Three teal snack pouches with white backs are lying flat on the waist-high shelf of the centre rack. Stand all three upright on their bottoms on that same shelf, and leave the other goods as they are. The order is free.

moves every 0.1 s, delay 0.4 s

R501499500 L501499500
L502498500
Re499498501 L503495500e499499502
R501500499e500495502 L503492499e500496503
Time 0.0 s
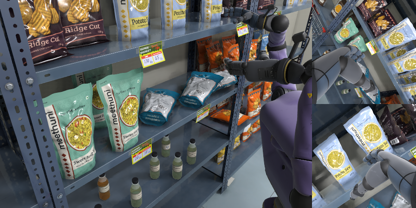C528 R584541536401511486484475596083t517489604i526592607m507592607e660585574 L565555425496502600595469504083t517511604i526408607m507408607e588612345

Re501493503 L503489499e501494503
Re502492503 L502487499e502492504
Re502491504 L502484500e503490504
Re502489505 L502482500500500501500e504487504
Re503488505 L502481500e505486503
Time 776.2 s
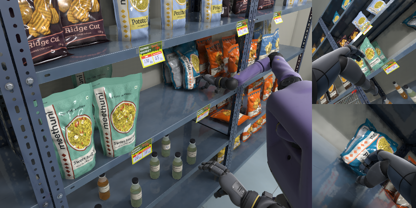C528 R564648595447571547447429547017t517523606i526555605m507555605e668609588 L542643393437553557542585468083t517511604i526408607m507408607e634640312

R499499502
hold
Ri500507502m500507502
hold
Ri500507502m500507502
hold
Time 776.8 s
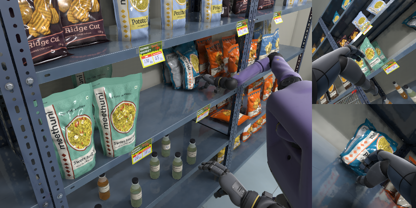C528 R564648596447571547447429547019t517523606i526558606m507558606e668609588 L542643393437553557542585468083t517511604i526408607m507408607e634640312

hold
hold
R499498502
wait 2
R498498502i500506501m500506501
R497498503
R496498505
R495498506
R494499506m500506502
R494499506i500506502
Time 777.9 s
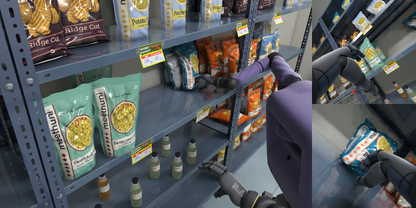C528 R563648596447571547447429547020t517523606i526558607m507558607e668609588 L542643393437553557542585468083t517511604i526408607m507408607e634640312

R494499507
R494499507
R494499506i500506501m500506501
hold
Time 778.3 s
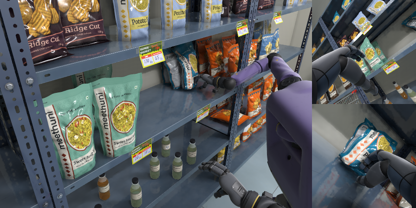C528 R562648597447571547447429547020t517523606i526558606m507558607e667610588 L542643393437553557542585468083t517511604i526408607m507408607e634640312

R497499504
R498499504
hold
hold
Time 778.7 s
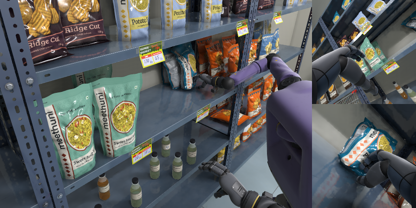C528 R560648598447570547448429547019t517523606i526557607m507557607e666611588 L542643393437553557542585468083t517511604i526408607m507408607e634640312

Ri500507502
Rm500507502
Ri500508502
Rm500508502
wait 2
R499499502m500507501
R501499501
R503499500m500507501
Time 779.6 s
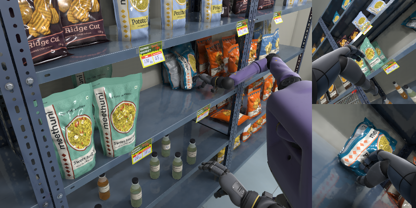C528 R560648599447570547448429547019t517523606i526558607m507558607e665611588 L542643393437553557542585468083t517511604i526408607m507408607e634640312

R504498498i500507501
R505498496
R507497494
R508497493i500504501
R508498493i500502500m500502500
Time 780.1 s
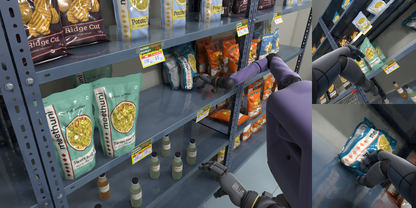C528 R561648598447570547448429547021t517523606i526559607m507559607e666611588 L542643393437553557542585468083t517511604i526408607m507408607e634640312

R508498493i500499500m500499500
R508498493i500497500m500498500
R506498495i500495499m500495499
R504499497
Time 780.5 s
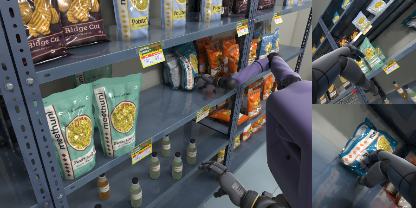C528 R563648596447571547448429547025t517523606i526563607m507563607e667609588 L542643393437553557542585468083t517511604i526408607m507408607e634640312

Ri500496499m500497499
Rm500498500
Ri500499500m500499500
hold
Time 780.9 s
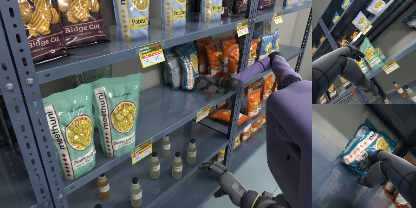C528 R566648593447571547448429547023t517523606i526562607m507562607e669608588 L542643393437553557542585468083t517511604i526408607m507408607e634640312

hold
hold
R501498499
hold
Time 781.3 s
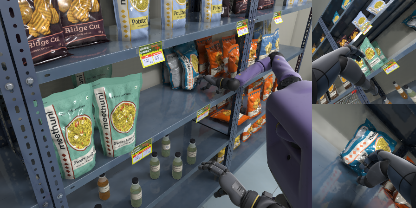C528 R566648593447571547447429547020t517523606i526558607m507558607e669608588 L542643393437553557542585468083t517511604i526408607m507408607e634640312

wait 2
R503498499499499499500
R505498498497499497500
R508496497495499495500
R511496497494498493500
R513496496492498491500
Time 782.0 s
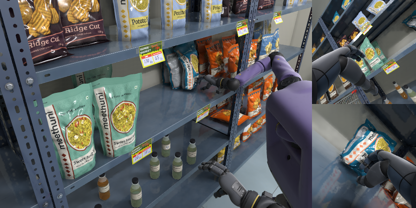C528 R566648593447571547447430547020t517523606i526558607m507558607e669608588 L542643393437553557542585468083t517511604i526408607m507408607e634640312

R514495495491498490500e514491495
R515495495491497489500
R515495495492497489500
R513495496492498490500
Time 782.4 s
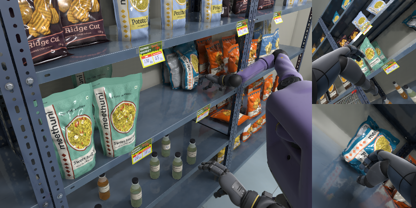C528 R570647591453579540440438551020t517523606i526558607m507558607e673605586 L542643393437553557542585468083t517511604i526408607m507408607e634640312

R511496496493498492500
R509497497495498494500
R506497498497499496500
hold
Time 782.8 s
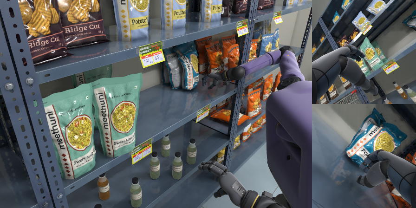C528 R576646589465590527429456555020t517523606i526558607m507558607e680599583 L542642393437553557542585468083t517511604i526408607m507408607e634640312

hold
hold
hold
hold
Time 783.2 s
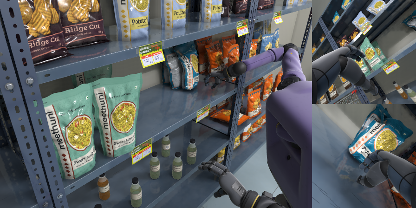C528 R579645588472594521425466557020t517523606i526558607m507558607e682595581 L542643393437553557542585468083t517511604i526408607m507408607e634640312

R501500500
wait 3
Rt510485500i500510500m500510500
Rt509476500i500515502m500515502
Rt508476500i500515502m500515502
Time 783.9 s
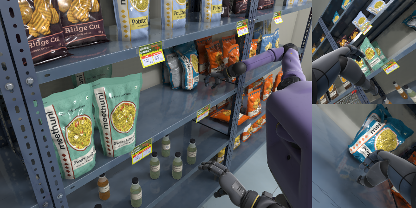C528 R579645588472594521425466557020t517523606i526558607m507558607e682595581 L542643393437553557542585468083t517511604i526408607m507408607e634640312

Rt508478498i500515501m500515501
Rt509483496i500515499m500515499
Rt509484494i500515499m500515499
Rt510485492i500513498m500513498
Rt509489494
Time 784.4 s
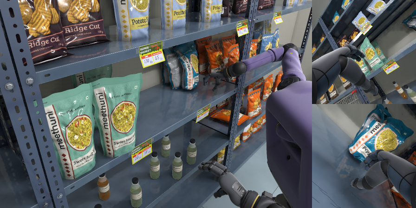C528 R579645588472594521425466557051t525504606i526571608m507571608e682595581 L542643393437553557542585468083t517511604i526408607m507408607e634640312

Rt508494495
Rt508498497
Rt509497496
Rt508499497
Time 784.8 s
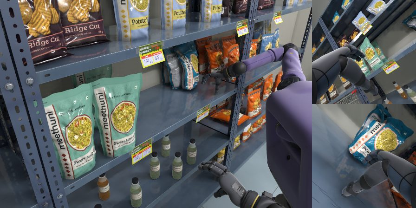C528 R579645588472594521425466557083t536484601i526588607m507588607e682595581 L542643393437553557542585468083t517511604i526408607m507408607e634640312

Rt494505504i500503500m500503500
Rt488515508
Rt489518508
Rt489527508
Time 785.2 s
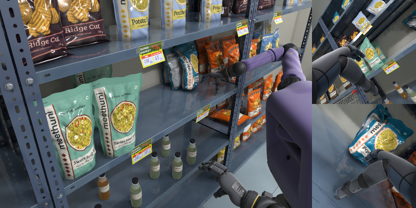C528 R579645588472594521425466557083t546479597i526592606m507592606e682595581 L542643393437553557542585468083t517511604i526408607m507408607e634640312

Rt487526505
Rt486529502
Rt488530497
Rt491530493
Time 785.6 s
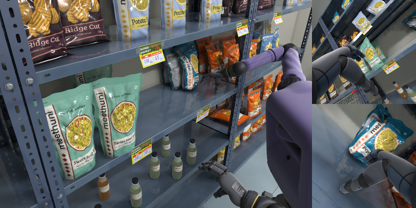C528 R579645588472594521425466557083t539491603i526595606m507595606e682595581 L542643393437553557542585468083t517511604i526408607m507408607e634640312

Rt496528490
Rt501525487
Rt504523484
Rt505520483
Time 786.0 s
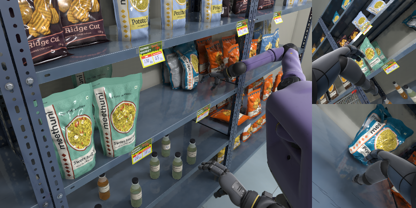C528 R579645588472594521425466557056t524523607i526595606m507595606e682595581 L542643393437553557542585468083t517511604i526408607m507408607e634640312

Rt504514483
Rt503509486
R500501500499500499500t501504491
R498504499498501497500t502501496
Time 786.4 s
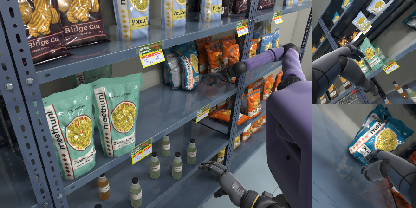C528 R579645588472594521425466557024t522555594i526595606m507595606e682595581 L542643393437553557542585468083t517511604i526408607m507408607e634640312

R495507499497502496500t503500499
R493509499496502495500
R492511500495502494500t503500500
R492511500495502494500t503499500
